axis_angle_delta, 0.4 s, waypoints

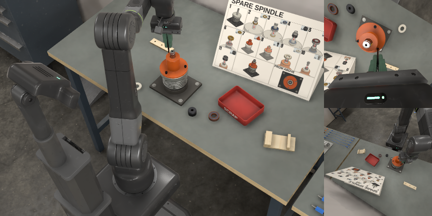R 492 171 196, 0 0 -100, -48 88 0, 4. Base. Camera -405 -671 1349, 43 45 -78, 64 -77 -9

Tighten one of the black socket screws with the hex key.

position: 0.0 -0.5 -0.4; rotation: 0.00 0.01 -1.00 55.6; gripper: 0.0
base: 0.0 0.0 0.0
